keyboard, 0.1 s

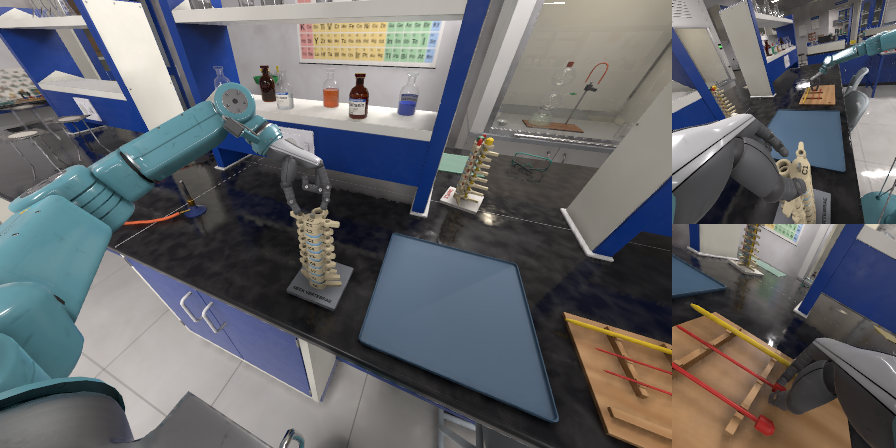R 709 498 125, -24 97 11, 40 0 92, 2, tips 15 35 125, 16 60 126, 7 43 74. L -52 264 377, 14 87 -46, -96 1 -27, 26, tips 17 -18 125, 15 -73 126, 7 -45 63. Base. Head 23 40. Camera 527, 0 64 77, 100 0 0

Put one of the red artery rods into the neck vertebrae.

R> r5 x2 thumb 0 3 -1 index 1 -2 -1 middle 0 0 -1 L> a16 r10 w17 q2 z3 middle 0 1 2
